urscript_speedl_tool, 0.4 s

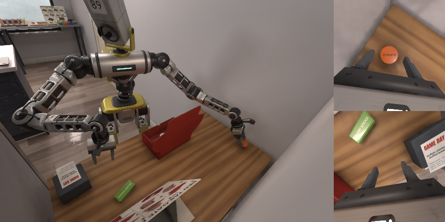R -243 646 434, -3 99 -11, -92 -7 -38, 64. L 550 727 668, 46 84 -29, -53 0 -85, 81. Base. Camera 1567, 5 61 79, 100 -8 0

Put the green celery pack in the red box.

speedl(in_tool([0.000, 0.000, 0.000, 0.00, 0.00, 0.00]), a=5) # right
rq_move(107) # right
speedl(in_tool([0.004, -0.002, 0.061, 0.00, 0.00, 0.00]), a=5) # left
rq_move(67) # left
set_base([0.000, 0.000, 0.000])
